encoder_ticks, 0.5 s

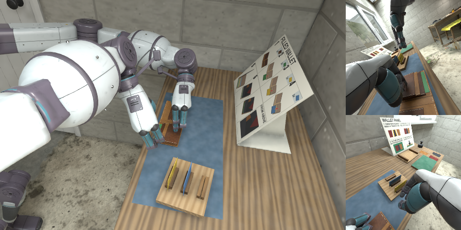R joints 144 19 -104 98 -102 98 -18, 794 19 129, 29 23 -93, 20 -96 -17, 12, tips 22 42 154, 30 74 155, 6 74 155. L joints 114 41 -79 69 135 -68 -73, 860 144 31, -3 -34 -94, -2 94 -34, 0, tips 30 -55 100, 26 -59 153, 8 -54 94. Torso joints 278. Base. Camera 817 -443 632, 3 74 -67, 100 1 5
3681,2268,867,3167,892,3168,1845,12,22,42,154,30,74,155,6,74,155,3347,2514,1144,2831,3584,1277,1217,0,30,-55,100,26,-59,153,8,-54,94,278,0,0,2048

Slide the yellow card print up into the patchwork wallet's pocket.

3711,2265,818,3154,845,3148,1609,11,22,42,153,30,74,155,6,74,155,3346,2513,1144,2830,3583,1278,1216,0,30,-55,100,27,-57,152,8,-54,93,279,0,0,2048
